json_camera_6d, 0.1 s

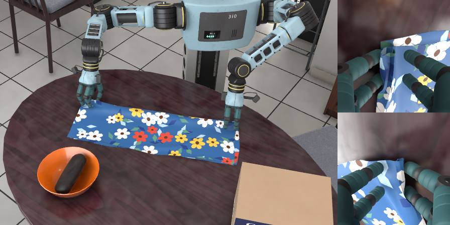R -311 -42 1769, -9 92 37, 50 -28 82, 24, tips 18 -20 131, 19 20 131, -19 20 131, -19 -21 131. L 234 43 1697, -9 92 37, -12 36 -93, 24, tips 18 20 131, 19 -20 131, -19 -20 131, -19 20 131. Camera 1981, 2 -72 -69
{"right": {"position": [-0.311, -0.042, 1.769], "rotation": [-0.861, -0.261, 0.436, 0.500, -0.283, 0.818], "gripper": 0.024, "thumb": [0.018, -0.020, 0.131], "index": [0.019, 0.020, 0.131], "middle": [-0.019, 0.020, 0.131], "ring": [-0.019, -0.021, 0.131]}, "left": {"position": [0.234, 0.043, 1.697], "rotation": [0.989, 0.128, -0.080, -0.121, 0.358, -0.926], "gripper": 0.024, "thumb": [0.018, 0.020, 0.131], "index": [0.019, -0.020, 0.131], "middle": [-0.019, -0.020, 0.131], "ring": [-0.019, 0.020, 0.131]}}

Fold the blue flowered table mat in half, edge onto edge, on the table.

{"right": {"position": [-0.310, -0.045, 1.773], "rotation": [-0.886, -0.256, 0.387, 0.458, -0.347, 0.818], "gripper": 0.028, "thumb": [0.018, -0.021, 0.131], "index": [0.019, 0.025, 0.132], "middle": [-0.019, 0.020, 0.131], "ring": [-0.019, -0.020, 0.131]}, "left": {"position": [0.235, 0.039, 1.703], "rotation": [0.989, 0.124, -0.077, -0.122, 0.416, -0.901], "gripper": 0.024, "thumb": [0.018, 0.020, 0.131], "index": [0.019, -0.020, 0.131], "middle": [-0.019, -0.020, 0.132], "ring": [-0.019, 0.020, 0.131]}}
